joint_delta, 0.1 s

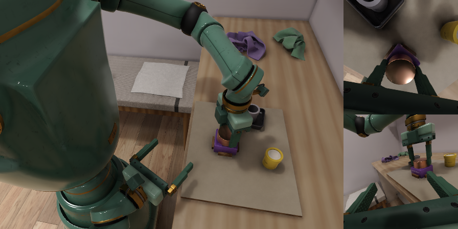R joints 28 47 -91 117 -94 -37 -42, 304 -15 75, 53 85 0, 85 -53 0, 110. L joints 69 24 -79 96 101 -112 -52, 458 78 64, 0 0 -100, 37 -93 0, 57. Torso joints 314. Base. Camera 369 -338 601, -11 66 -74, 99 13 -4

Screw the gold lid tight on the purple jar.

R500500500500501500499500 L496501501500496500474490
